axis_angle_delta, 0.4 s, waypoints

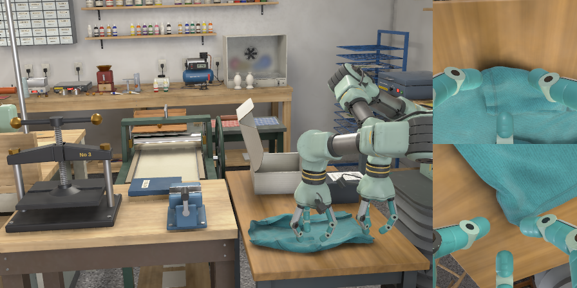R 361 122 54, 3 0 -100, -85 -52 -2, 33, tips 0 -25 146, 22 12 146, -22 12 146. L 535 143 57, 2 -4 -100, 89 46 0, 49, tips 0 33 147, 28 -16 146, -28 -16 147. Base. Camera 852 1243 622, -7 -96 -27, -100 8 -3

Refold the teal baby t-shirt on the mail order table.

right position: 0.4 -0.6 -3.0; rotation: -0.99 -0.11 -0.03 0.9; gripper: 3.4; thumb: 0.0 0.0 0.0; index: 0.1 0.0 0.0; middle: 0.0 0.0 0.0
left position: -0.2 -0.1 -3.3; gripper: 5.2; thumb: 0.0 0.1 0.0; index: 0.1 0.0 0.0; middle: -0.1 0.0 0.0
base: 0.0 0.0 0.0
